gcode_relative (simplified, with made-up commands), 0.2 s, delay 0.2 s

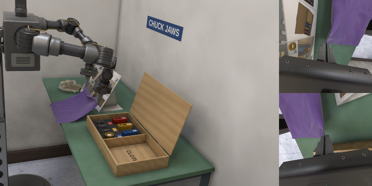R 502 -108 134, -17 17 -97, 98 2 -17, 2. L 498 194 135, -16 -18 -97, -99 -2 16, 2. Base. Camera -34 -1774 880, 42 84 -35, 91 -40 12

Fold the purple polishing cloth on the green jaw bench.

T1 G91 G1 X3.6 Y-0.4 Z-0.3 A0.0 B0.0 C0.0 S0.0
T2 G91 G1 X2.7 Y0.4 Z-0.2 A0.0 B0.0 C0.0 S4.5
